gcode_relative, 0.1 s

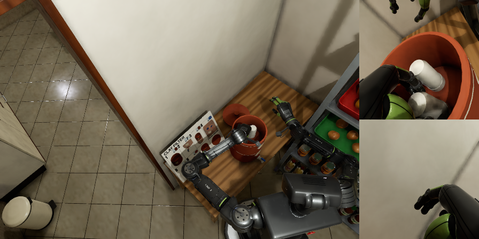R 621 -194 318, 81 13 -58, 57 8 82, 55, tips 15 12 125, 24 82 126, 6 82 125, -10 40 66, -21 39 60. L 484 27 278, -1 1 -100, -75 67 1, 39, tips 18 -19 125, 24 -72 125, 7 -74 125, -10 -40 61, -21 -40 55. Base. Camera -49 363 1645, 48 1 -88, -21 -97 -13

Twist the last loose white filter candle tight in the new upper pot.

T1 G91 G1 X0.0 Y0.0 Z0.0 A0.0 B0.0 C0.0 S55.3
T2 G91 G1 X-0.2 Y-0.2 Z-0.6 A-0.1 B-0.1 C-9.7 S23.8
T2 M100 (ring) 0.0 0.0 -1.0
T2 M100 (little) -0.5 0.2 -1.5
